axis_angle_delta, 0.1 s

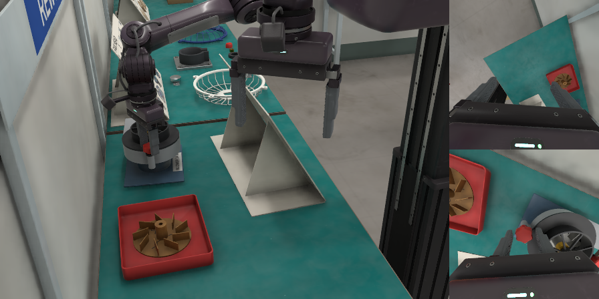R 491 -313 899, 0 0 -100, 36 -93 0, 46. L 344 237 1208, 0 0 -100, 82 -57 0, 110. Base. Camera 562 795 1514, -20 -84 -50, -97 26 -4

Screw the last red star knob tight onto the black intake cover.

right position: 0.0 0.0 0.0; gripper: 0.6
left position: 0.0 0.0 0.0
